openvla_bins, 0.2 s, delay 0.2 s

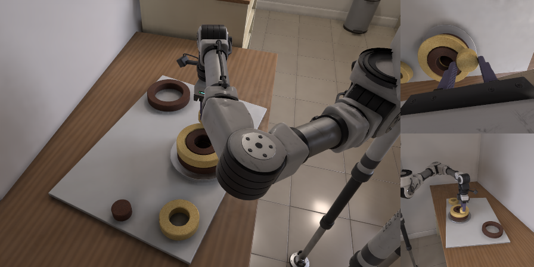R 20 -65 896, -4 69 72, 33 -67 66, 47. Base. Camera 732, 3 -70 -72

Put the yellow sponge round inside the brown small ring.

126 141 119 128 128 128 98 128 128 128
